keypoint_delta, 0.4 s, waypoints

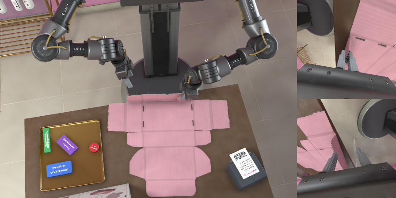R -143 1478 858, 26 95 -16, -1 17 99, 57. L 105 1539 797, -26 96 -1, 5 0 -100, 9. Base. Camera 2391, -3 89 46, 100 4 0

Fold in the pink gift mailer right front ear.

R504524497503504512500498504 L500500499500501509501501491 B500500500
